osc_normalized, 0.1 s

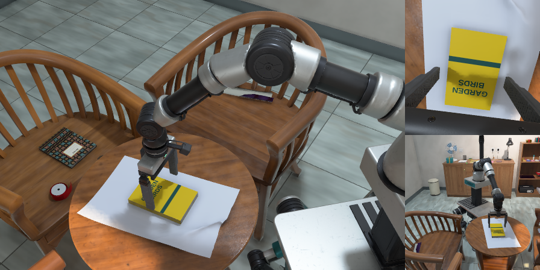R 589 -258 650, 0 0 -100, 59 80 0, 128. Camera 587 546 1680, -11 -69 -72, -98 19 -3

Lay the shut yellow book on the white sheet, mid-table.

[-0.075, 0.034, 0.093, 0.000, 0.000, 0.000, -0.99]
